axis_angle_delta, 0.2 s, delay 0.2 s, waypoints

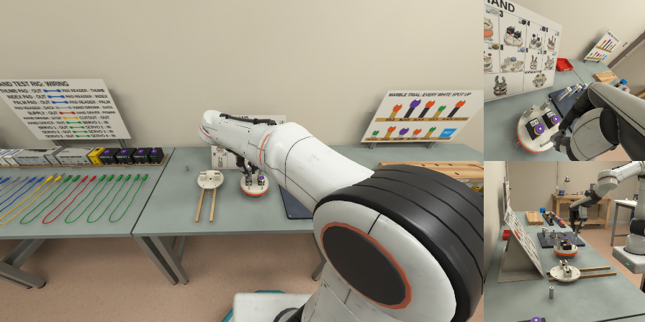R 546 129 149, 2 -3 -100, 53 -85 3, 1, tips 22 50 176, 23 81 178, 9 65 89, -15 60 80, -31 60 72. Base. Camera 27 158 620, 78 1 -62, 1 -100 0

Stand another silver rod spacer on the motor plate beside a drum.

position: 0.1 0.1 -0.4; rotation: -0.20 -0.11 0.97 0.3; gripper: 0.0; thumb: 0.1 1.1 -0.3; index: 0.1 -1.1 -0.3; middle: 0.0 0.0 0.0; ring: 0.0 0.0 0.0; little: 0.1 0.0 0.0
base: 0.0 0.0 0.0
